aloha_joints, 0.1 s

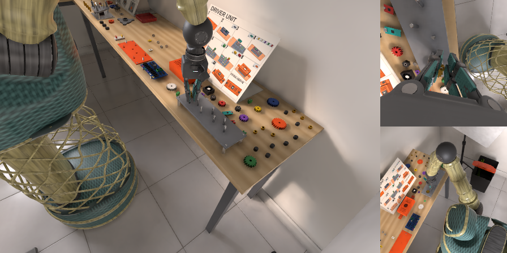R joints 155 6 -16 137 6 -18 95, 485 -351 107, 0 0 -100, -89 46 0, 14. Torso joints 563. Base. Camera 128 -789 568, 42 50 -75, 81 -58 7
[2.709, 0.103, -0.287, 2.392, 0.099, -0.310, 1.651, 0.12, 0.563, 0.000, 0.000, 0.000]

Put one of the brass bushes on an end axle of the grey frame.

[2.698, 0.106, -0.284, 2.394, 0.102, -0.296, 1.650, 0.00, 0.563, 0.000, 0.000, -0.001]
